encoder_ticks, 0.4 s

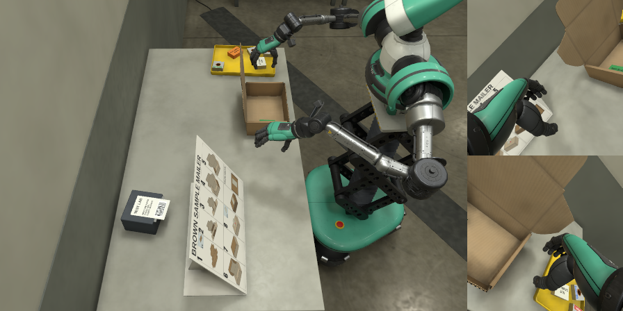R joints 34 56 -27 122 44 -81 38, 488 -236 121, 0 0 -100, 100 6 0, 59, tips 15 10 125, 21 84 126, 4 85 125, -13 86 121, -28 87 110. L joints 35 79 -28 124 67 -52 23, 489 262 175, 18 -7 -98, -92 34 -19, 69, tips 14 -5 124, 21 -89 125, 4 -89 125, -12 -90 122, -28 -91 108. Torso joints 292. Base. Camera 618 1160 1208, 0 -63 -77, -100 0 0
2433,2681,1738,3432,2548,1123,2480,59,15,10,125,21,84,126,4,85,125,-13,86,121,-28,87,110,2444,2946,1730,3455,2806,1452,2309,69,14,-5,124,21,-89,125,4,-89,125,-12,-90,122,-28,-91,108,292,0,0,2048

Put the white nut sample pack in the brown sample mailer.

2253,2869,1892,3338,2732,1333,2317,61,15,8,124,21,85,126,4,84,125,-13,86,121,-28,87,110,2445,2944,1729,3454,2805,1451,2308,70,15,-5,124,21,-89,125,4,-90,125,-12,-90,122,-28,-91,109,292,0,0,2048
